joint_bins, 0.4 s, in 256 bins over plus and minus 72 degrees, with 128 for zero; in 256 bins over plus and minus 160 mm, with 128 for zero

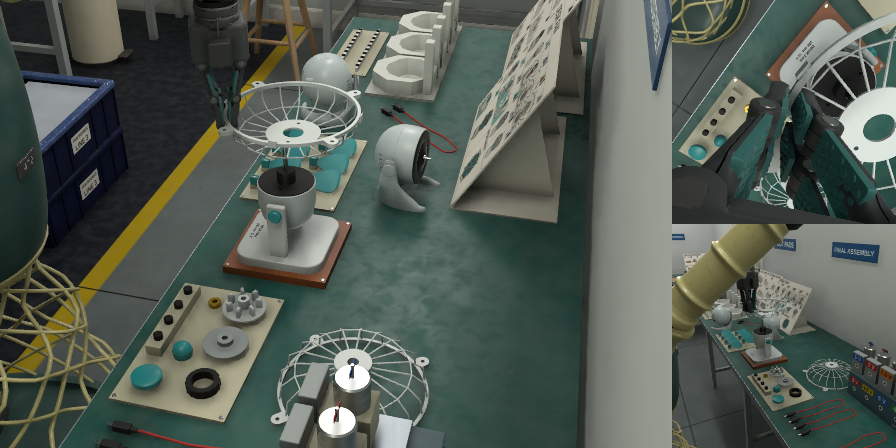R joints 137 25 67 120 127 71 -27, 523 39 270, 1 0 -100, 95 30 0, 6. Torso joints 530. Base. Camera 858 -1042 844, -13 81 -57, 99 15 -1

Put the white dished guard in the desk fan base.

130 128 128 131 129 127 133 0 128 128 128 128
